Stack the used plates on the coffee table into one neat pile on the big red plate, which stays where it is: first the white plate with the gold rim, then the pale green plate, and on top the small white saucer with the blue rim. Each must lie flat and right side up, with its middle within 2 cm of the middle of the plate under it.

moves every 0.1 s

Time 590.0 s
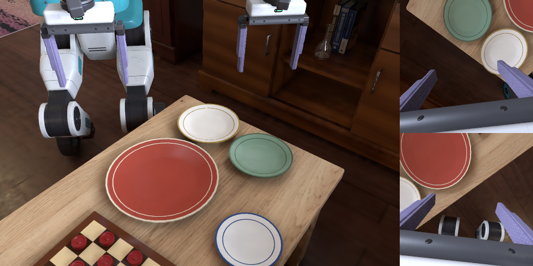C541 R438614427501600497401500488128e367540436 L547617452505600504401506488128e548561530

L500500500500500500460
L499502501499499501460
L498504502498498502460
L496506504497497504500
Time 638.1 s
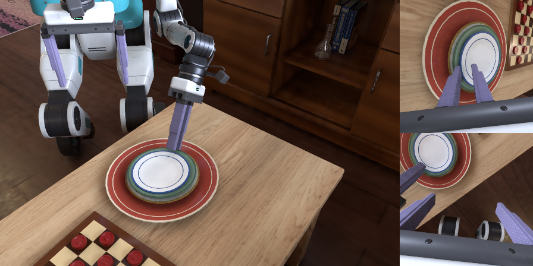C541 R438614427501600497401500488128e367540436 L490657422474583450468444424022e476619527

L503498510
L503497508
L502498505
hold
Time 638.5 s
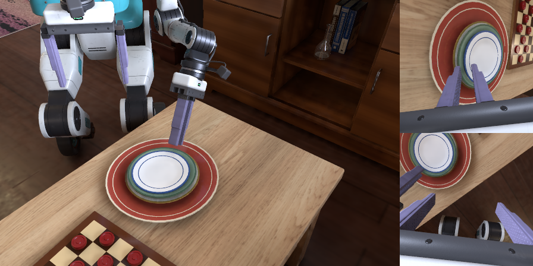C541 R438614427501600497401500488128e367540436 L491656424475583450468445423022e476619529

L500500500
hold
L500499500500500500540
L502493502500500500540
L504486504500500500540
L508479506500500500540
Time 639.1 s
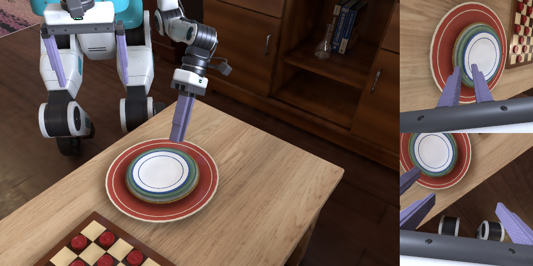C541 R438614427501600497401500488128e367540436 L491653425475583450467445423022e477619529

L511474508500500500540
L514474509500501500540
L516477508500500500540
L520481509500500500540
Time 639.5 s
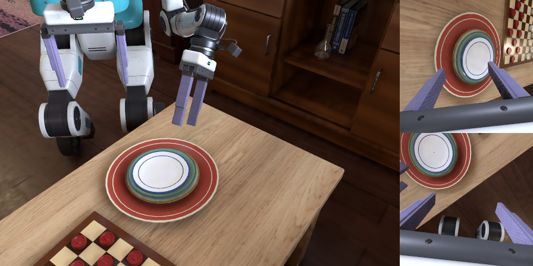C541 R438614427501600497401500488128e367540436 L497642429475583450467444424100e482619529

L523484510501500500528
L525485510
L526485510
L526485510
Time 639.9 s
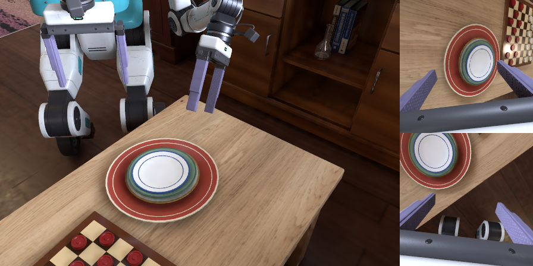C541 R438614427501600497401500488128e367540436 L508635433475583451467445423128e489617528

L525485510
L525485511
L525486511e521494503
L520489509e523492508
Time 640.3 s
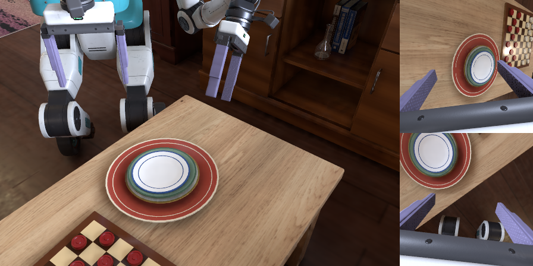C541 R438614427501600497401500488128e367540436 L519628438475583451467445423128e497615529

L514493506e517493508
L507497503
L502499501
hold
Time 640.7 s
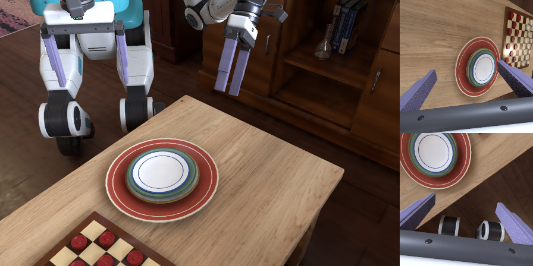C541 R438614427501600497401500488128e367540436 L523626440475584451467445423128e502613530

L500500500
hold
hold
hold
L500501500
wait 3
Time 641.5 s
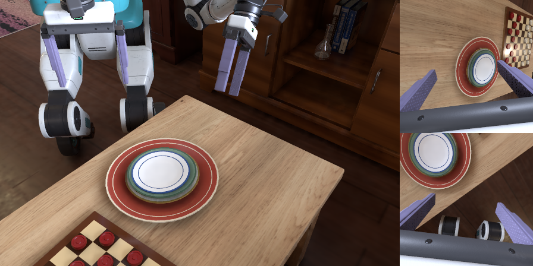C541 R438614427501600497401500488128e367540436 L523627440475584451467445423128e502613531

hold
hold
hold
hold
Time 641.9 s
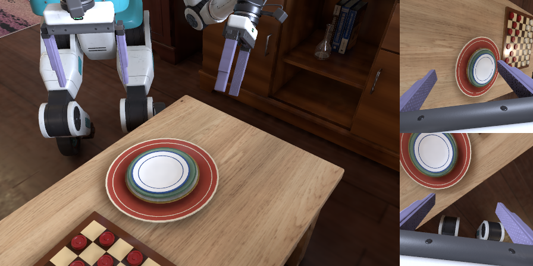C541 R438614427501600497401500488128e367540436 L523627440475584451467445423128e502613531

hold
hold
hold
hold
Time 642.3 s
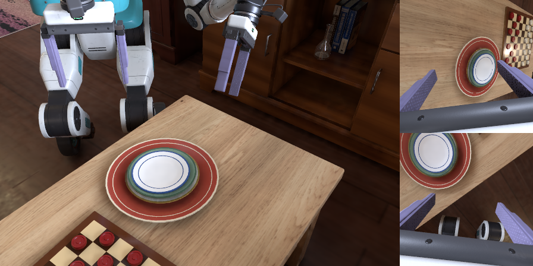C541 R438614427501600497401500488128e367540436 L523627440475584451467445423128e502613531

done
